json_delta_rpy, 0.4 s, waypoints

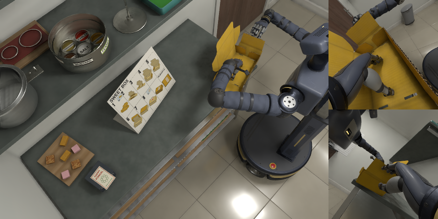R 437 -241 889, -8 86 -51, -5 51 86, 50, tips 15 39 125, 30 103 125, 4 106 125, -13 107 121, -29 103 103. L 424 16 836, -3 -3 -100, -11 99 -2, 96, tips 16 8 123, 21 -105 124, 4 -107 125, -12 -106 122, -28 -104 102. Base. Camera 44 1029 2392, 34 -31 -89, -79 -61 -9

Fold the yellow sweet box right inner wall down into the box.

{"right": {"position": {"x": -2.7, "y": 1.6, "z": -0.5}, "rotation": {"roll": 0.4, "pitch": 0.3, "yaw": 0.3}, "thumb": {"thumb_x": 0.0, "thumb_y": 0.1, "thumb_z": 0.0}, "index": {"index_x": -0.5, "index_y": 0.5, "index_z": -0.1}, "middle": {"middle_x": -0.3, "middle_y": 0.3, "middle_z": -0.1}, "ring": {"ring_x": 0.0, "ring_y": -0.7, "ring_z": 0.4}, "little": {"little_x": -0.1, "little_y": 1.1, "little_z": -0.5}}, "left": {"position": {"x": -1.0, "y": 2.2, "z": -6.7}, "rotation": {"roll": 1.1, "pitch": 0.7, "yaw": 0.1}, "grip": 0.99, "thumb": {"thumb_x": 0.0, "thumb_y": -1.0, "thumb_z": 0.1}, "index": {"index_x": 0.1, "index_y": -0.2, "index_z": 0.3}, "middle": {"middle_x": -0.8, "middle_y": 5.3, "middle_z": 1.3}, "ring": {"ring_x": 0.0, "ring_y": -0.2, "ring_z": -0.1}, "little": {"little_x": 0.4, "little_y": -0.2, "little_z": 0.2}}, "base": {"forward": 0.1, "left": -0.1, "turn_left": 0.0}}
